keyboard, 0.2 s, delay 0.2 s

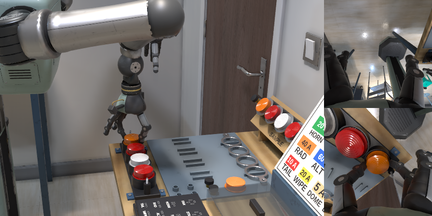R -90 585 1236, 0 100 0, -84 0 54, 47, tips 0 -34 145, 23 86 141, 0 31 147, -23 90 139. L -28 452 1605, 0 100 0, 11 0 -99, 126, tips 0 76 145, 23 -100 131, 0 -74 147, -23 -100 131. Base. Camera 646, 0 37 93, 100 -1 0

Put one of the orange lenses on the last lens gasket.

R> z2 thumb 0 -2 0 middle 0 3 0 ring 0 0 1
